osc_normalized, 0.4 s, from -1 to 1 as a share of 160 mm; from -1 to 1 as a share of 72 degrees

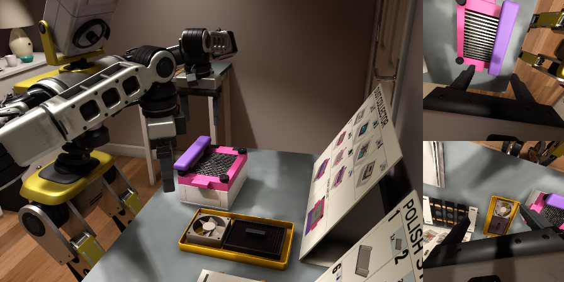R 385 -198 1004, 0 0 -100, -51 86 0, 110. L 331 101 990, 0 0 -100, -100 -1 0, 78. Base. Camera 710 -734 1351, -35 83 -43, 93 36 -6

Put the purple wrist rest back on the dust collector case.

[0.000, 0.000, 0.000, 0.000, 0.000, 0.000, -1.00, 0.051, 0.401, 0.043, -0.003, -0.003, 0.000, -0.71, 0.000, 0.000, 0.000]
